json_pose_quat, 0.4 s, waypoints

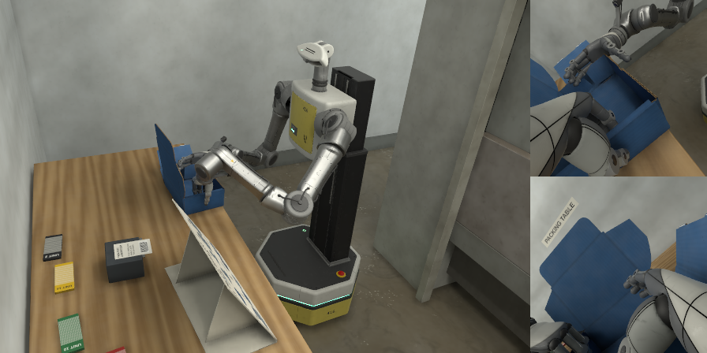R 581 -37 87, 30 95 -9, 95 -28 14, 104, tips 7 -26 126, 25 131 122, 7 131 123, -11 132 119. L 608 141 43, 0 5 -100, 0 100 5, 4, tips 18 -44 132, 25 -64 135, 6 -63 133, -11 -62 130. Base. Camera 1030 1543 1009, -38 -78 -50, -91 41 5
{"right": {"position": [0.581, -0.037, 0.087], "rotation": [0.358, -0.563, -0.479, -0.570], "gripper": 0.104, "thumb": [0.007, -0.026, 0.126], "index": [0.025, 0.131, 0.122], "middle": [0.007, 0.131, 0.123], "ring": [-0.011, 0.132, 0.119]}, "left": {"position": [0.608, 0.141, 0.043], "rotation": [0.000, -0.001, 1.000, 0.027], "gripper": 0.004, "thumb": [0.018, -0.044, 0.132], "index": [0.025, -0.064, 0.135], "middle": [0.006, -0.063, 0.133], "ring": [-0.011, -0.062, 0.130]}, "base": [0.000, 0.000, 0.000]}

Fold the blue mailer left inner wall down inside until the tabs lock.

{"right": {"position": [0.581, -0.037, 0.088], "thumb": [0.007, -0.029, 0.124], "index": [0.025, 0.131, 0.123]}, "left": {"position": [0.608, 0.141, 0.037], "rotation": [-0.001, -0.001, 1.000, 0.029], "gripper": 0.000, "thumb": [0.009, -0.068, 0.121], "index": [0.023, -0.050, 0.129], "middle": [0.006, -0.057, 0.131], "ring": [-0.011, -0.059, 0.129]}}
